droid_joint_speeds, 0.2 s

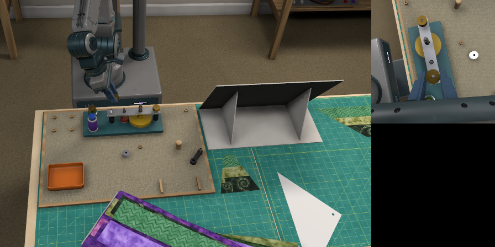R joints 10 -9 -2 127 24 65 -105, 371 21 152, 5 38 -92, 99 -14 0, 24. Torso joints 460. Base. Camera 1443 -17 1223, -65 18 -74, 16 98 9

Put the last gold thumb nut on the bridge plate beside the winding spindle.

[0.04, 0.16, -0.12, 0.21, 0.05, -0.28, -0.31, 0.85, 0.000, 0.000, 0.000, 0.00]
